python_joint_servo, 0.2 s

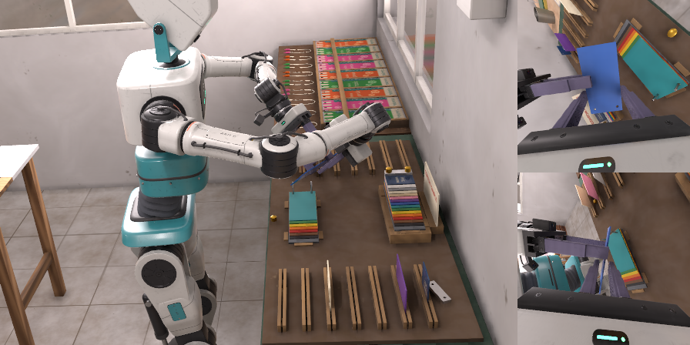R joints 83 30 -83 67 -52 97 -5, 450 -87 200, -50 50 -71, 50 -50 -71, 22. L joints 74 32 -84 125 43 -65 -38, 456 -41 182, 50 -50 -70, -50 50 -71, 79. Torso joints 407. Base. Camera 263 -1727 1039, 1 89 -46, 100 -5 -7
right.servo_j([1.449, 0.525, -1.444, 1.173, -0.912, 1.685, -0.091])
right.gripper.move(0.022)
left.servo_j([1.300, 0.554, -1.464, 2.173, 0.756, -1.141, -0.655])
left.gripper.move(0.079)
torso.move(0.407)
base.move(0.000, 0.000, 0.000)

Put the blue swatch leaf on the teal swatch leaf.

right.servo_j([1.477, 0.515, -1.436, 1.106, -0.904, 1.743, -0.116])
left.servo_j([1.299, 0.549, -1.463, 2.169, 0.760, -1.148, -0.647])
left.gripper.move(0.069)
